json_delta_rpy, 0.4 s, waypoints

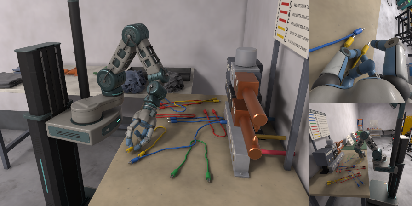R 365 -113 23, -12 -71 -70, -98 17 -1, 4, tips 0 -10 158, 50 0 157, 0 13 157, 23 0 98. Base. Camera 800 -962 601, -35 86 -38, 93 36 -2

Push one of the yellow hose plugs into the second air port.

{"arm": {"position": {"x": 0.0, "y": 0.2, "z": 2.9}, "grip": 0.00, "thumb": {"thumb_x": 0.0, "thumb_y": 3.5, "thumb_z": -1.8}, "middle": {"middle_x": 0.0, "middle_y": -15.4, "middle_z": -6.8}, "ring": {"ring_x": 0.0, "ring_y": 0.0, "ring_z": 0.8}}, "base": {"forward": 0.2, "left": 0.0, "turn_left": 0.0}}
